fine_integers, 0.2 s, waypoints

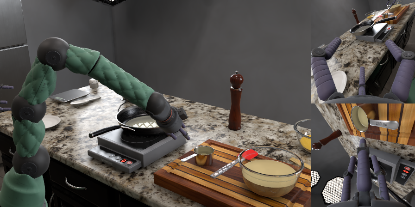R 196 -700 192, 54 -44 -72, -68 28 -68, 50. L 535 18 251, -3 -100 -7, -99 2 14, 102. Camera -1085 -531 784, 94 -5 -34, -7 -100 -3
19556,-69956,19243,-14107,22976,-10321,4969,53537,1793,25056,13074,-11683,10498,10200

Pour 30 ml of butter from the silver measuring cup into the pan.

18833,-73792,17375,-15556,24150,-11000,4970,53546,1772,25046,13063,-11690,10506,10198
